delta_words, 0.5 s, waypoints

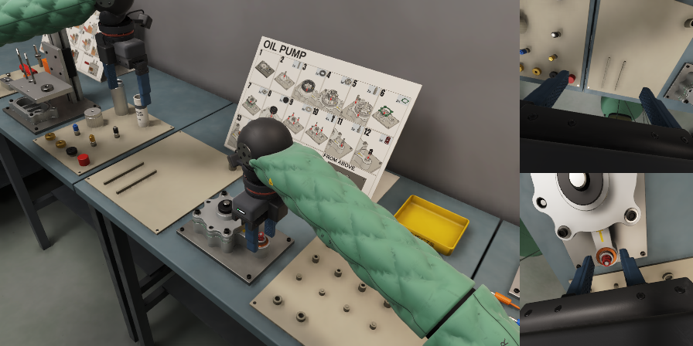R 18 556 523, 0 100 0, 64 0 77, 40. L -282 406 818, -1 100 0, 77 0 -64, 110. Base. Camera 1388, 2 61 79, 100 -3 0

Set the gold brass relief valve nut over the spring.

R right 16 up 37 near 5 tipaway 0 L right 0 B500500500
